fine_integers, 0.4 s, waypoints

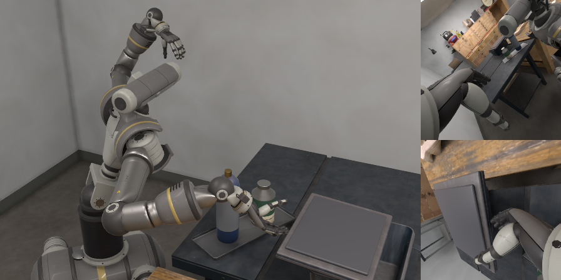R 491 -652 202, 99 -15 1, -3 -27 -96, 74, tips 12 -4 105, 17 85 105, 3 82 105, -11 82 102, -23 82 89. L 444 362 378, 8 -19 -98, -36 91 -21, 81, tips 13 10 103, 18 -89 104, 3 -90 105, -11 -90 102, -24 -88 86. Camera -91 -1706 1049, 29 84 -45, 94 -33 -1
49099,-65196,20246,-13466,11850,-15205,7438,1242,-372,10451,1728,8453,10484,350,8199,10529,-1072,8229,10245,-2323,8210,8870,44388,36242,37788,-5778,30324,-3208,8060,1262,1032,10331,1773,-8902,10426,336,-8951,10525,-1054,-9012,10209,-2358,-8789,8573

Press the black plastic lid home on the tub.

49140,-65234,23941,-18521,8585,-15059,8060,1246,-1863,9943,1734,9747,9958,346,9788,10101,-1077,9792,9719,-2323,9469,8133,44406,36223,37765,-5780,30329,-3204,8060,1262,1031,10331,1774,-8902,10426,336,-8951,10525,-1055,-9012,10209,-2358,-8789,8573
